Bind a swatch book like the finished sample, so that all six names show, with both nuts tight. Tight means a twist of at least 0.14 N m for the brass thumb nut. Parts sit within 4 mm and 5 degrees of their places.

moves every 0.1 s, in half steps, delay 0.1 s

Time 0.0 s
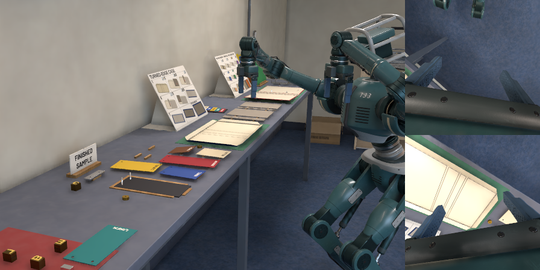C515 R547589744499600500536500407110e583567802 L624581674501600500536500407110e660560618

hold
R500494500 L500496500
R500482500e500482500 L500482500e500482500
R500466500e500464500 L500466500e500464500
R500454500e500454500 L500452500e500454500
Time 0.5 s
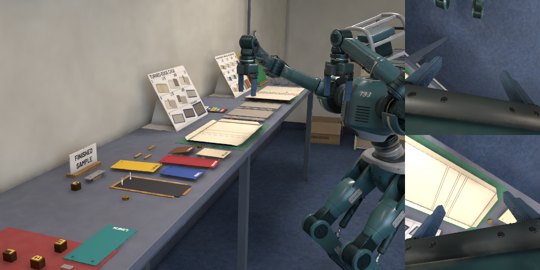C515 R547586744499600500536500407110e583566802 L624578674501600500536500407110e660559618

R500446500e501452496 L500446500e498452502
R500450500e500454498 L500450500e500454502
R500456500e500458500 L500458500e500458500
R500460500e500458500 L500460500e500460500
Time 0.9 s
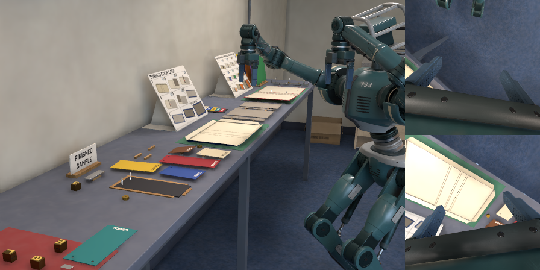C515 R547575744499600500536500407110e583556802 L624567674501600500536500407110e660549619

R500464500e500462502 L500464500e500462498
R500478500e499470504 L500478500e501470496
L500492500
hold
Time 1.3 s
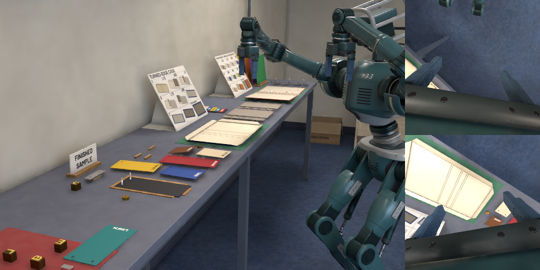C515 R547569744499600500536500407110e583548802 L624561674501600500536500407110e660541618

R500500500
hold
hold
hold
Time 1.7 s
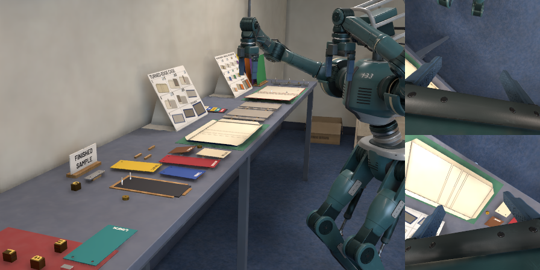C515 R547569744499600500536500407110e583548802 L624561674501600500536500407110e660540618

B501502499
B503504498
B505506497
B506507496
B507509495
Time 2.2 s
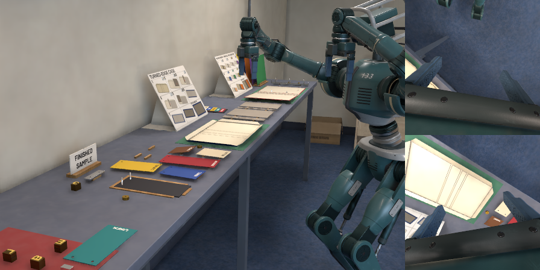C515 R547569743499600500536500407110e583547801 L623561673501600500536500407110e659540616

B509511493
B511513492
B512515491
B513517491
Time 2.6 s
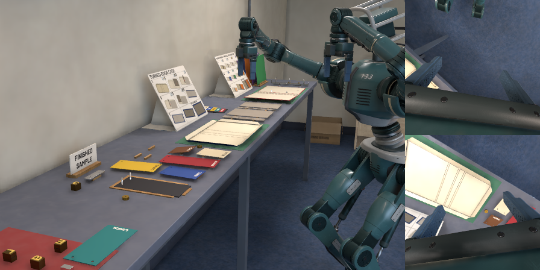C515 R545569740499600500534500406110e582547797 L620561669501600500534500406110e655540611

B515519490
B517520488
B518522487
B519524486
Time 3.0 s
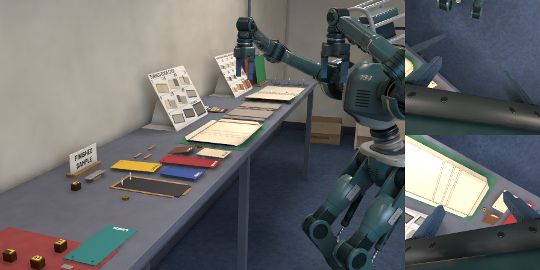C515 R542569735499600500531500405110e581547791 L615561661501600500531500405110e648540603

B520525486
B522526485
B523528484
B524530483
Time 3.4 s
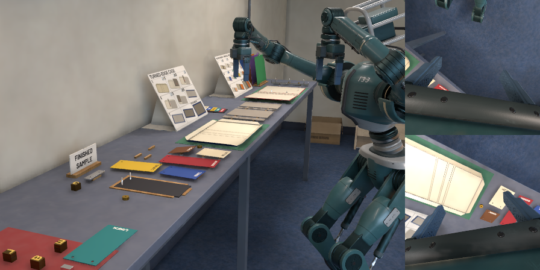C515 R538569728499600500527500404110e579547782 L608561651501600500527500404110e638540591

B525531482
B526532482
B527533481
B529534480
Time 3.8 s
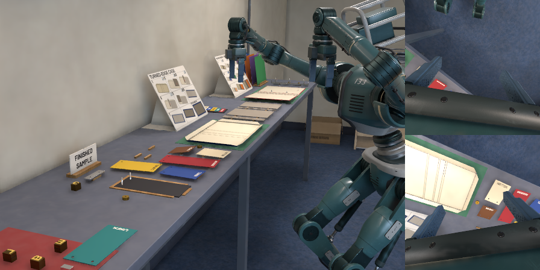C515 R532569720499600500522500402110e577547772 L598561639501600500522500402110e625540578

B529535479
B530536479
B530537479
B531537479
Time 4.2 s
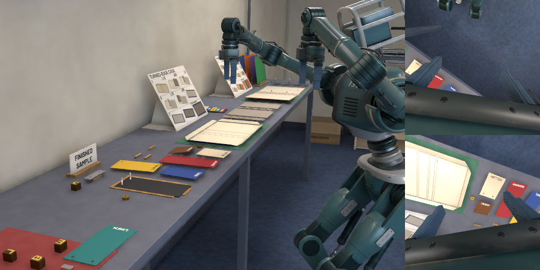C515 R525569711499600500516500401110e573547760 L585561626501600500515500401110e608540563

B532538478
B532539477
B532540477
B533540477
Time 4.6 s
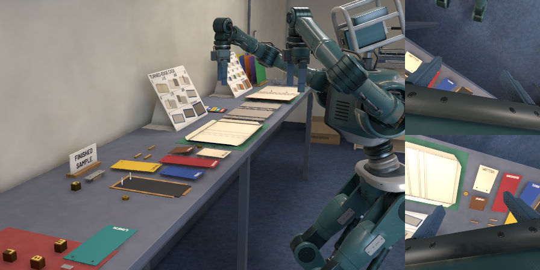C515 R517569701499600500509500400110e567547747 L571561613501600500509500400110e590540549

B533540477
B533540477
B534540477
B533540477
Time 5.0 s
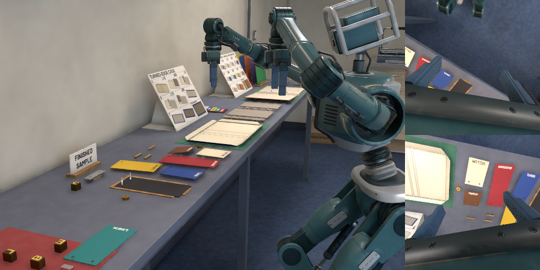C515 R507569692499600500502500400110e561547734 L556561600501600500502500400110e570540534

B533541476
B533540476
B533539477
B533539478
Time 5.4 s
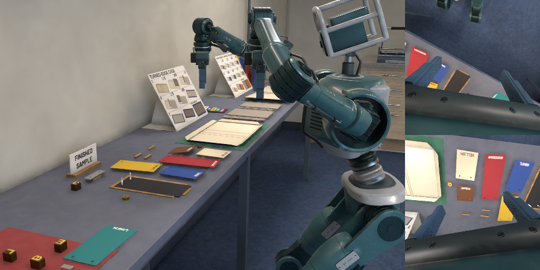C515 R497569683499600500495500400110e554547721 L539561588501600500495500400110e549540522

B533540478
B532539478
B531538478
B530537478
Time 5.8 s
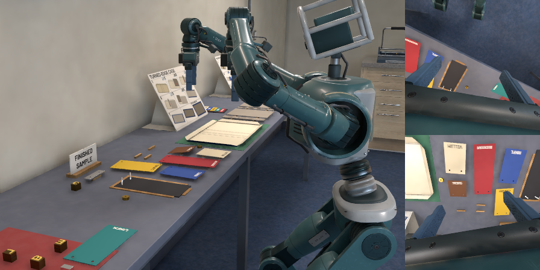C515 R487569675499600500488500401110e546547709 L522561577501600500488500401110e527540511

B530536479
B529535480
B529535480
B528534480
